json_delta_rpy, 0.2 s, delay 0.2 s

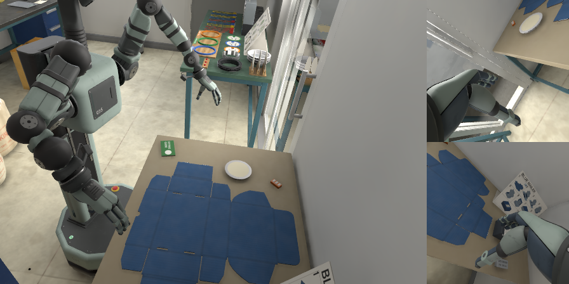R 468 -428 1036, 0 0 -100, 100 0 0, 81, tips 13 -10 103, 18 89 104, 3 89 105, -11 90 102. L 424 345 949, 0 0 -100, -100 0 0, 81, tips 13 10 103, 18 -89 104, 3 -89 105, -11 -90 102. Base. Camera 809 -748 1628, -23 75 -62, 93 36 9

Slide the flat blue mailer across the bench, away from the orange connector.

{"left": {"grip": 0.47, "thumb": {"thumb_x": 2.5, "thumb_y": -49.4, "thumb_z": -30.2}, "index": {"index_x": 2.8, "index_y": -16.0, "index_z": -14.5}, "middle": {"middle_x": -0.1, "middle_y": -19.3, "middle_z": -10.9}, "ring": {"ring_x": -2.2, "ring_y": -15.3, "ring_z": -8.6}}}
